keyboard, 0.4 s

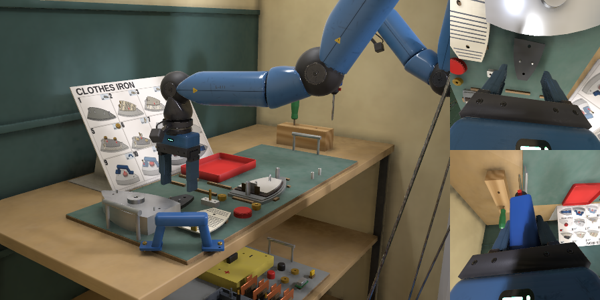R 340 138 1528, -45 86 22, -44 0 -90, 46. L -107 365 1076, 0 100 0, -80 0 59, 72. Base. Camera 427, 0 26 97, 100 -1 0

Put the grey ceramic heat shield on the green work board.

R> x10 L> d52 r15 w25 z22
